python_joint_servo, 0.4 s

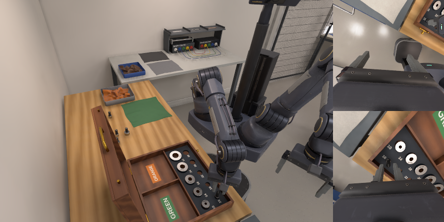R joints -45 69 1 56 -16 70 23, 462 205 74, 0 0 -100, 50 -87 0, 27. L joints 20 -1 0 101 -20 74 -15, 346 397 224, 0 0 -100, 0 -100 0, 110. Torso joints 485. Base. Camera 917 352 772, -57 -56 -60, -71 70 2
right.servo_j([-0.791, 1.212, 0.014, 0.974, -0.277, 1.223, 0.405])
right.gripper.move(0.027)
left.servo_j([0.348, -0.016, 0.001, 1.757, -0.342, 1.293, -0.270])
left.gripper.move(0.110)
torso.move(0.485)
base.move(0.000, 0.000, 0.000)

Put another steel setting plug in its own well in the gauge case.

right.servo_j([-0.713, 1.033, 0.002, 1.163, -0.289, 1.194, 0.332])
right.gripper.move(0.031)
